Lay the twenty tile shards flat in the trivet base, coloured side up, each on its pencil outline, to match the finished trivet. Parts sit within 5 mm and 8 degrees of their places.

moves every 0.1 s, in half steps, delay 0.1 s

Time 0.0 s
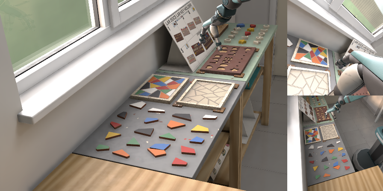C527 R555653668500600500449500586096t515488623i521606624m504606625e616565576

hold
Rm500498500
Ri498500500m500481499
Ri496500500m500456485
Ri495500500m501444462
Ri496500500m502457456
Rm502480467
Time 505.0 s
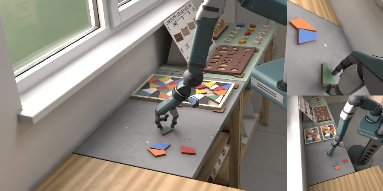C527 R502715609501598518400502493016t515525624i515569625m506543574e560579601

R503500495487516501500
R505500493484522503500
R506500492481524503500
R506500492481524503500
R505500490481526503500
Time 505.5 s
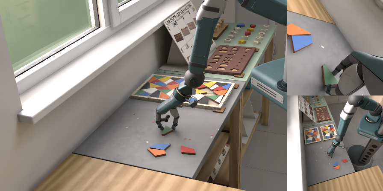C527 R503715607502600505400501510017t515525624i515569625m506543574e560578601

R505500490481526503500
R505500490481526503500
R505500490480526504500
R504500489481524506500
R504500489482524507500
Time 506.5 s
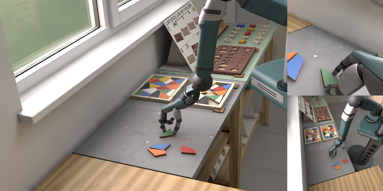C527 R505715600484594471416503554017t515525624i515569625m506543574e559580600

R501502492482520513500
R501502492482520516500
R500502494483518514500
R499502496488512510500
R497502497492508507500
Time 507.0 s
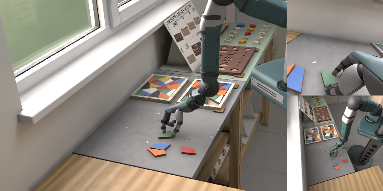C527 R504715598466585460427503569017t515525624i515569625m506543574e556583600

R499502498495504504500
hold
hold
R502500499498502504500
R502500496494506508500
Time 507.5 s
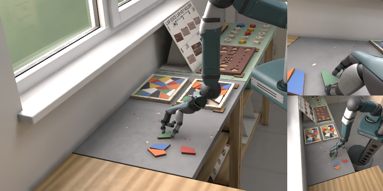C527 R504715597462582458430504571017t515525624i515569625m506543574e556585600

R502502496489508509500
R500502497489510509500
R500502497489510512500
R502502496489508512500
hold
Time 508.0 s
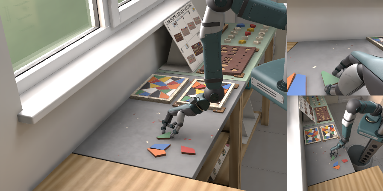C527 R503715596452575455435504576017t515525624i515569625m506543574e554589599

hold
hold
Rt500494500i500506500
R500498500t500485500i500515500
R500494500t500485500
R501492502
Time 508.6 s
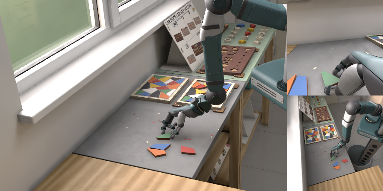C527 R503715596449572454436504577024t515520624i515575626m506543575e553590599

R501488502
R500486500
R497488500505496496500
R496494498511492491500
R495496497514486485500
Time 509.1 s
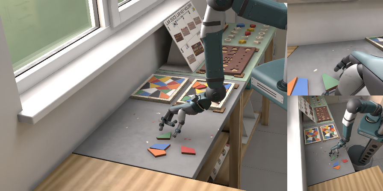C527 R503712596450574454436504576040t515509624i515584625m506543575e555587599

R492496497518482481500
R490496498521478482500
R490494498520478483500
R492496497521476484500
R492496497522474486500
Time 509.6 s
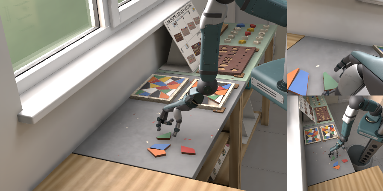C527 R502712596470587461424503565040t515509624i515584625m506543575e558580598

R493498495521474487500
R492498497519474489500
R492498497521474490500
R493498495521472490500
R495500497519472491500
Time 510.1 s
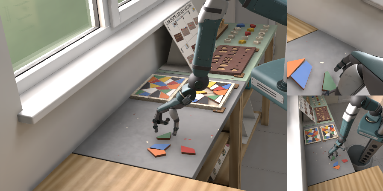C527 R500711595488596474410501544040t515509624i515584625m506543575e560578597

R496500495519472494500
R495500494520472496500
R495500494520472496500
R496500495520472496500
R496500495520472499500
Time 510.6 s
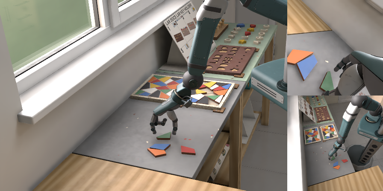C527 R499712595499600492402501519040t515509624i515584625m506543575e560577595

R496500495518472500500
R496502495518472500500
R499502496517476501500
R499500496513482502500
hold
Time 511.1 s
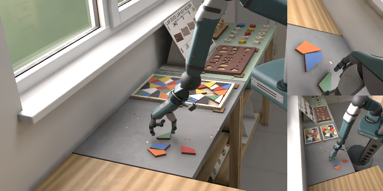C527 R498712594499600510400500493040t515509624i515584625m506543575e559577594

hold
R500500500500500500500
hold
hold
R500504500497502500500
R502508499496504498500
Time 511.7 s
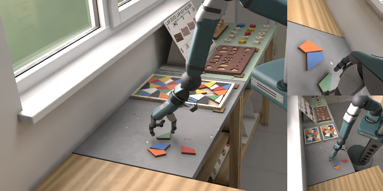C527 R498712594498599512401500489040t515509624i515584625m506543575e559577593

R502510499
R500508500
R500506500
R500506500
hold
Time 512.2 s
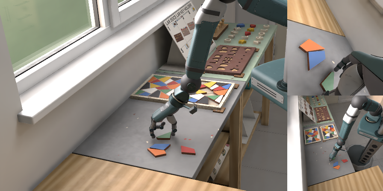C527 R498714594499599511400500491040t515509624i515584625m506543575e558579593

R500504500
hold
R500502500
R500502500
hold
R500500500
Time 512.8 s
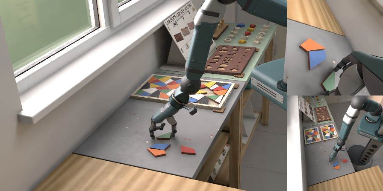C527 R498715594499599511400500491040t515509624i515584625m506543575e558580593

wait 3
Ri500501500
hold
R501500502t500506500i500495500
Ri500495500
R503500500t500505500
Rt500504500i500495500
Rt500501500i500497500m500500499
Rt500502500i500497500m500500497
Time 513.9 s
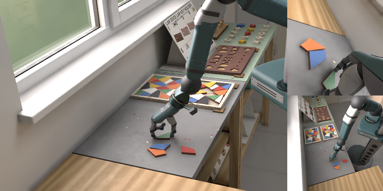C527 R498715594499599511400500491033t515513624i515580625m506543574e558580593

Rt501503500i501496500
Rm500500497
Rm500500497
R500500500i500496500
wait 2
R500498500
R500494500
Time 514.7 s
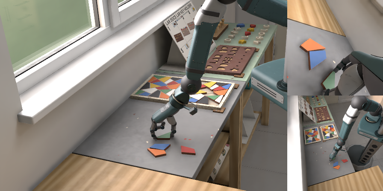C527 R498715594499599511400500491033t515513624i515580626m506543569e558580593

R501492502
R501490502
hold
hold
hold
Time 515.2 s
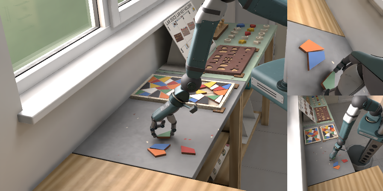C527 R498713594499599511400500491033t515513624i515580626m506543569e559578593

R500494500
R501486502
R502482506500502500500
R504482510
R509482519500504500500
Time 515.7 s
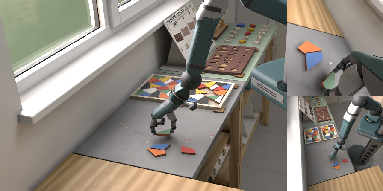C527 R499711595499599511400500492033t515513624i515580626m506543569e560577593

R512484526500506500500
R516490534500508500500t499504500
R518492540500510500500
R518494545500510500500
R522494550500510500500
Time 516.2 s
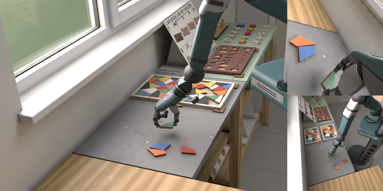C527 R502707603500599510400500499033t515513625i515580626m506543569e563573597

R523496554500512500500
R524496556500512500500
R526496557500512500500
R526496557500514500500
R526498557500514500500
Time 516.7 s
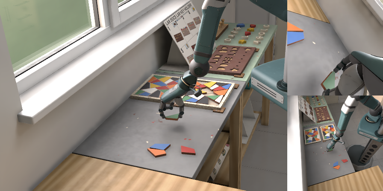C527 R509706617501599511401500510033t514513625i515580626m506543569e566571605

R523498557500512500500
R523498557502512499500
R526498557500514500500
R526498557500514500500
R526500557500514500500
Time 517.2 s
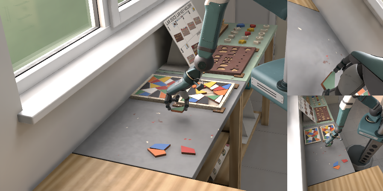C527 R515706632502599510403500523033t514513625i515580626m506543569e569570613

R527500559500514500500
R527500559502514499500
R524500558503514500500
R526500557501514502500
R526500557500514500500
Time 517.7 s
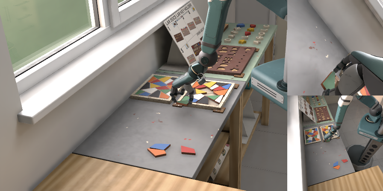C527 R522706647503599510407499536033t514513625i515580626m506543569e572570621

R526498557502514499500
R526498557502512499500
R526498557502512499500
R527500559500514500500
R527500559500514500500
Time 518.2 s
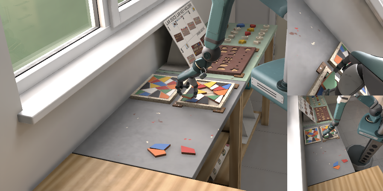C527 R529706662505599510412500547033t514513625i515580626m506543569e577570628

R526500557500512500500t501503500
R527500556503512500500
R529500557503512500500
R529502557500514500500
R526502557500512500500
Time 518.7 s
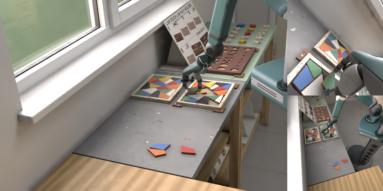C527 R536706677506599510418499557033t515513625i515579626m506543569e581571636

R526500557502512499500
R526500557500512500500
R526500557500512500500
R525500553502510499500
R525500550502510499500
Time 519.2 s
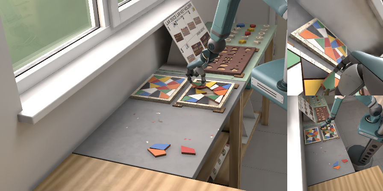C527 R542706692507599509425500566033t515513625i515579626m506543569e586574642

R522500547501510502500
R520502544501508502500
R517502538502506499500
R516504534500506500500
R514504528500506500500
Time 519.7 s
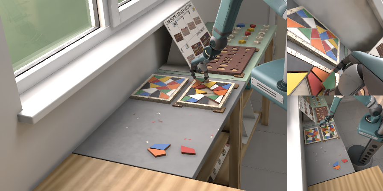C527 R547707703508599509430499572033t515513625i515579626m506543569e589576647

R511506522500504500500
R507508515
R505510509
hold
hold
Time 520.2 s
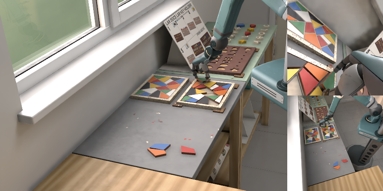C527 R549709708508599508432499574033t515513625i515579626m506543569e590579650

hold
R500500500
R501502502501502502500
hold
R500502500501502502500
hold
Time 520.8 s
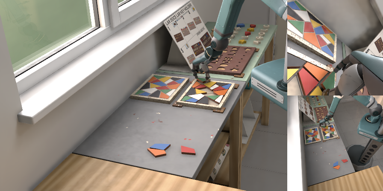C527 R549709708507599509433498574033t515513625i515579626m506543569e591579650

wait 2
R501502502t501513498i501488498
R501504502t501515498i501486498
Rt500505500i500496500
Rt500498500i500502500
Rt500495500i500504500
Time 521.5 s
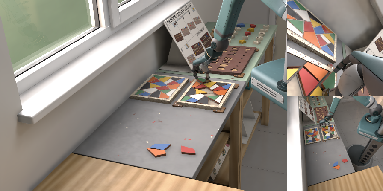C527 R549710708507599509433498574032t515514624i515579625m506543569e590580651

Rt500494500i500506500
Rt500493500i500508500m500500502
Ri500506500m500500504
Rt500498500i500503500
Rm500500503
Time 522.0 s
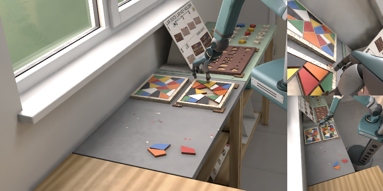C527 R549710708507599509433498574044t515507625i515587626m506543571e590580651

hold
hold
R500494500
R500486500
R500478500
R500472500
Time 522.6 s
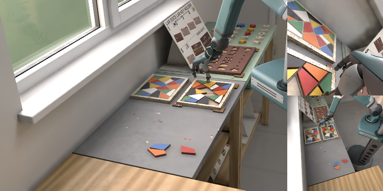C527 R549709708507599509433498574044t515506625i515588626m506543574e591579650

R502472499
R502474499
R500482500
R498490501
hold
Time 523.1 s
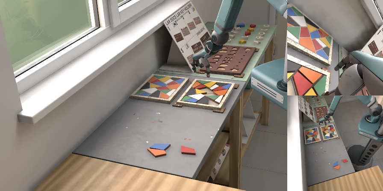C527 R549702708507599509433498574044t515506625i515588626m506543574e593574648

hold
hold
R495498485500498500500t500504500i500496500
R488496471500494500500
R481496453500492500500
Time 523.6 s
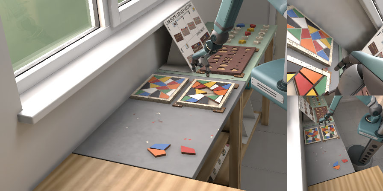C527 R548701706507599509432498574042t515508625i515586626m506543574e592573647

R476498439500488500500t500503500i500496500
R470498423500484500500t500503500i500496500
R464498410499482498500t500503500i500496500
R460500405499480498500i500497500
R459500403500478500500t501513499i501487499m500500498
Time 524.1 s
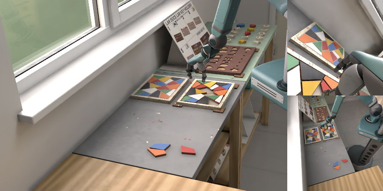C527 R541700687506599510423498564035t515512625i515581626m506543574e588569639

R460500402500478500500t500504500i500495500m500501500
R460498402499478498500t500499500i500502500m500500501
R460500402499478498500
R460502405500478500500
R459500403500476500500
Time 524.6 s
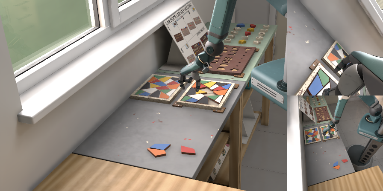C527 R530700661505599512411499546031t515515625i515579626m506543574e581566628

R459500401500476500500
R460500399499476498500
R460500399499476498500
R460502399500474500500
R460502399500474500500
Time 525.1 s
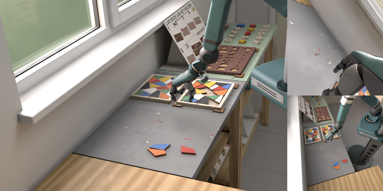C527 R520700635502599513403499524032t515514624i515579626m506543575e575565616

R463502400500476500500
R463500400500476500500
R462502401500476500500
R462502401500476500500
R462504401500476500500
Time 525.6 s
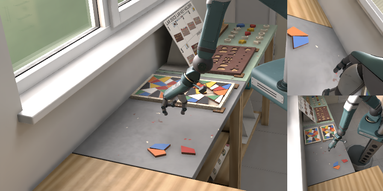C527 R510701610500599514400499501032t515514624i515579626m506543575e569566602

R463504400500478500500
R463504400499478498500
R463504400500478500500
R463508400498480501500
R464514404498482501500
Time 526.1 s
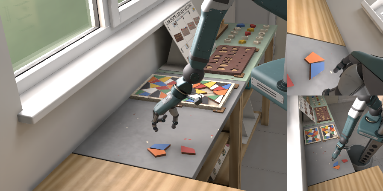C527 R499702584497599514402500479032t515514624i515579626m506543575e565569589

R469524418500484500500
R476532436500488500500
R487536461498494501500
R496532483
R500520494
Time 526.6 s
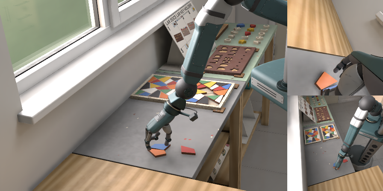C527 R493710567496599513405500469032t515514624i515579626m506543575e560578579

hold
hold
hold
hold
R500504500
R500506500
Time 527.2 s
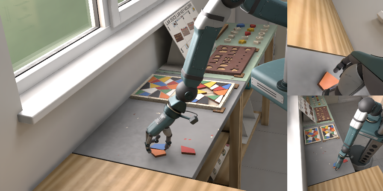C527 R493712567496599513405500469032t515514624i515579626m506543575e559580579

R501508502
R501508502
R500508500
R500506500
R500504500
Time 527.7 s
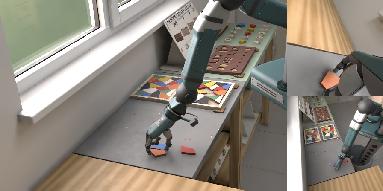C527 R493714567496599513405500469032t515514624i515579626m506543575e558581579

R501504502
R501504502
hold
R500502500
R500502500
R500500500
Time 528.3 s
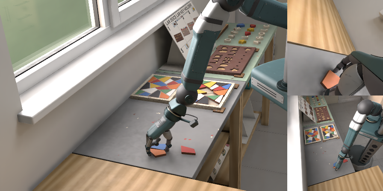C527 R493715567496599513405500469033t515514624i515579626m506543575e557582579

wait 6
R502500499t500506500i500495500
hold
Ri500495500
Rt500505500
Rt500503499i500496499m500500499
Rm500500497
Rt501503499i501495499
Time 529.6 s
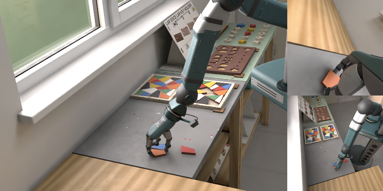C527 R493715567496599513405500469027t515517624i515575625m506543574e557582579

Rm500500497
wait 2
R500496500t500504500m500500498
R499494498
R499494498
R499492498
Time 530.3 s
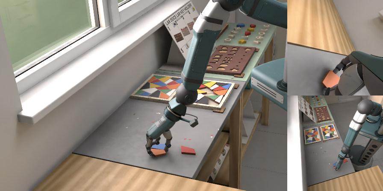C527 R493715567496599513405500469027t515517624i516575625m506543569e557582579

R500488500
R502486499
hold
R499496498
hold
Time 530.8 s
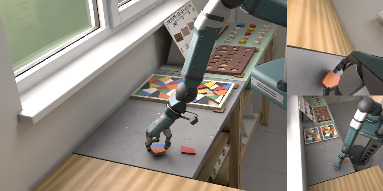C527 R493712567496599513405500469027t515517624i516575625m506543569e558580579

hold
R501494502
R503488503
R505484506
R509482511500502500500
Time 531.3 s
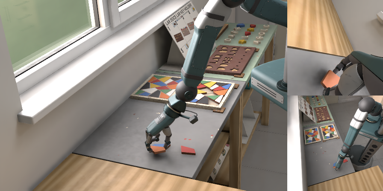C527 R493711567496599513405500469027t515517624i516575625m506543569e559579579

R516486518500504500500
R519490525500504500500
R522492531500504500500
R523494533503504500500
R527496537503504500500
